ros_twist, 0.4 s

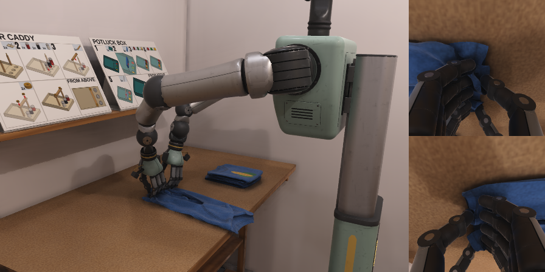R 609 -57 831, 12 21 -97, -98 16 -8, 7, tips 0 -13 145, 23 11 147, 0 11 147, -23 11 146. L 621 25 829, 6 -23 -97, 99 -12 9, 7, tips 0 13 146, 23 -11 146, 0 -11 147, -23 -11 147. Base. Camera -178 1139 1363, 45 -86 -22, -88 -47 4

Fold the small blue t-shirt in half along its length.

right_twist: {linear: {x: 0.000, y: 0.000, z: 0.000}, angular: {x: 0.00, y: 0.00, z: 0.00}}
right_gripper: {position: 0.013}
right_thumb: {thumb_x: 0.000, thumb_y: 0.000, thumb_z: 0.000}
right_index: {index_x: 0.000, index_y: 0.000, index_z: 0.000}
right_middle: {middle_x: 0.000, middle_y: 0.000, middle_z: 0.000}
right_ring: {ring_x: 0.000, ring_y: 0.000, ring_z: 0.000}
left_twist: {linear: {x: 0.000, y: 0.000, z: 0.000}, angular: {x: 0.00, y: 0.00, z: 0.00}}
left_gripper: {position: 0.013}
left_thumb: {thumb_x: 0.000, thumb_y: 0.002, thumb_z: 0.000}
left_index: {index_x: 0.000, index_y: -0.005, index_z: -0.001}
left_middle: {middle_x: 0.000, middle_y: -0.002, middle_z: 0.000}
left_ring: {ring_x: 0.000, ring_y: -0.003, ring_z: -0.001}
cmd_vel: {linear: {x: 0.000, y: 0.000}, angular: {z: 0.000}}
